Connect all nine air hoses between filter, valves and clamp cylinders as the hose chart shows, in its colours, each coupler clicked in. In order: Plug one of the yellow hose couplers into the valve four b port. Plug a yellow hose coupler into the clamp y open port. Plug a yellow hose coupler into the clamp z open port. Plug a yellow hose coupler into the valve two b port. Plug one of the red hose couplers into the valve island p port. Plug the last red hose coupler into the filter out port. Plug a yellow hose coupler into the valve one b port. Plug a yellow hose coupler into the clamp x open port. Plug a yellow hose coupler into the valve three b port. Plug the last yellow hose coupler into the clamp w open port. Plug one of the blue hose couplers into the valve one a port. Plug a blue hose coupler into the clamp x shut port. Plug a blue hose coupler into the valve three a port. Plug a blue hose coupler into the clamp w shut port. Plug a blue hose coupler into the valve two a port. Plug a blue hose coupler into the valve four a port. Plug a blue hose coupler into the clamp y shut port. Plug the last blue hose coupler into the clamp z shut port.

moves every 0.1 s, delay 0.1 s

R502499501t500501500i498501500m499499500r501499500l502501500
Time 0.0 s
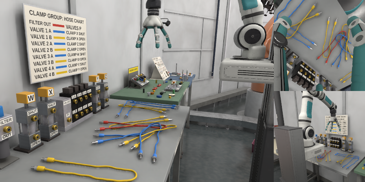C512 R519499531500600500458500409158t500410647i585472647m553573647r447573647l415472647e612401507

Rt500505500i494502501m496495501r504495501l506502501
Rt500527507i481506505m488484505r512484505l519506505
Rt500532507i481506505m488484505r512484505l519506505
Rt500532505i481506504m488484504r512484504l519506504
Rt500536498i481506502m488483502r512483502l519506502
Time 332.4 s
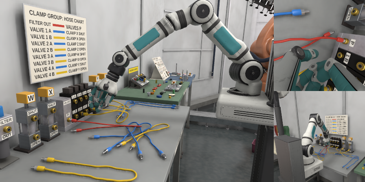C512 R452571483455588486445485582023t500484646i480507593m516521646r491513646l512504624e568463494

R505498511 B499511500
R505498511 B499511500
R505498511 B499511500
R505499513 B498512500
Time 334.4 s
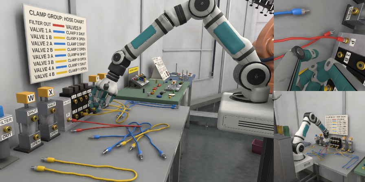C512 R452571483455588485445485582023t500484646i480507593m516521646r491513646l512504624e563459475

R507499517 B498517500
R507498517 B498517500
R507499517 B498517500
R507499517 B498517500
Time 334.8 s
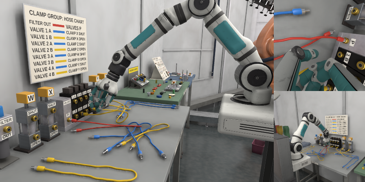C512 R452571484455588485445485582023t500484646i480507593m516521646r491513646l512504624e562458471

R506499516 B499517500
R506499516 B499516500
R506499516 B498516500
R507499517 B498516500
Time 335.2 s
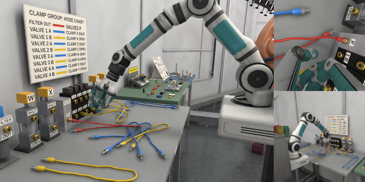C512 R452571484455588485445485582023t500484646i480507593m516521646r491513646l512504624e561458468

R507498515 B498516500
R506499515 B498516500
R506499515 B498515500
R506499515 B499514500
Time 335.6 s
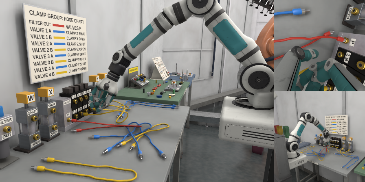C512 R452571484455588486445485582023t500484646i480507593m516521646r491513646l512504624e560458463

R506499515 B499514500
R505499514 B498514500
R505499513 B498514500
R506499512 B499513501
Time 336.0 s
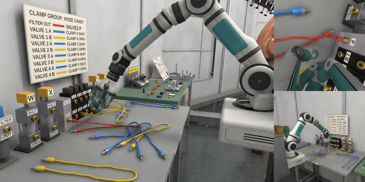C512 R452571484455588485445485582023t500484646i480507593m516521646r491513646l512504624e558458459

R505499512 B499512501
R505499512 B499512500
R505499512 B499511499
R505499510 B499510500
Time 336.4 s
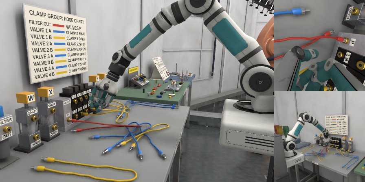C512 R452571484455588485445485582023t500484646i480507593m516521646r491513646l512504624e557459457

R505499510 B498510500
R504498510 B499510500
R504498508 B499509500
R503499508 B499508500
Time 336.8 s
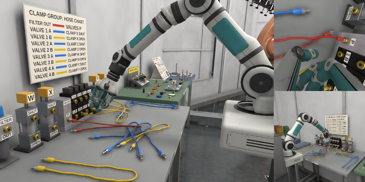C512 R452571484455588485445485582023t500484646i480507593m516521646r491513646l512504624e556459455

R503499507 B499507500
R503499507 B499506500
R503500506 B499505500
R503499505 B500505500
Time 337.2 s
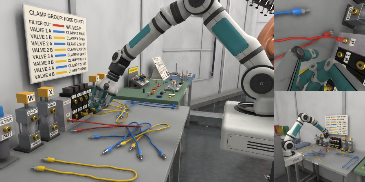C512 R452571484455588485445485582023t500484646i480507593m516521646r491513646l512504624e555459453

R503499504 B500504500
R502499503 B500503500
R502499503 B500503500
R502499502
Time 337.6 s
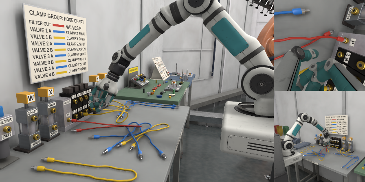C512 R452571484455588485445485582023t500484646i480507593m516521646r491513646l512504624e555459452

hold
R502499501
hold
hold
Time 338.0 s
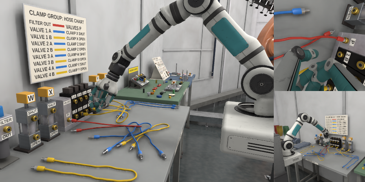C512 R452571484455588485445485582023t500484646i480507593m516521646r491513646l512504624e555459452

hold
R501503500500501500500
R502507500
R502513500500502500500
R502517500500504500500
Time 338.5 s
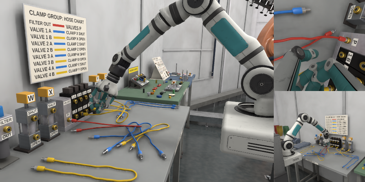C512 R453573484455588486446485583023t500484646i480507593m516521646r491513646l512504624e554460452

R502518500500504500500
R502517499500503500500
R502516499
R502513499
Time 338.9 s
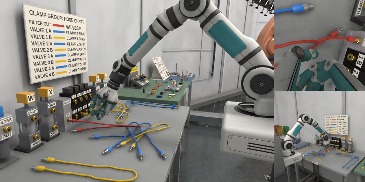C512 R453583484455588488450486585023t500484646i480507593m516521646r491513646l512504624e551463453

R502512499
R502511499
R501510499
R501509499
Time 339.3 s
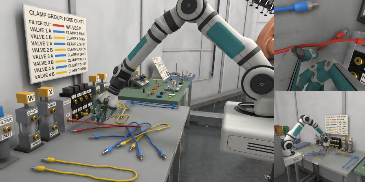C512 R453588483455588488450486585023t500484646i480507593m516521646r491513646l512504624e549465454

R501508499500501500500
R502507500
R502506500
R501505500
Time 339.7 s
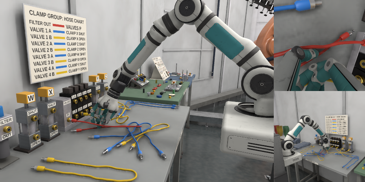C512 R453591483455589489451485586023t500484646i480507593m516521646r491513646l512504624e548467455

R501504500
R501503500
hold
hold
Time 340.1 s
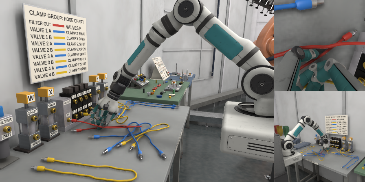C512 R453593483455589489451486586022t500484646i480507593m516521646r491513646l512504624e547467455

hold
R501500500
R501501500
hold
Rt500501500
hold
Rt500502500
Rt500500501r505492499
Rt500512499r504493499
Rt500509501r504492499
Rt500509500r503494497
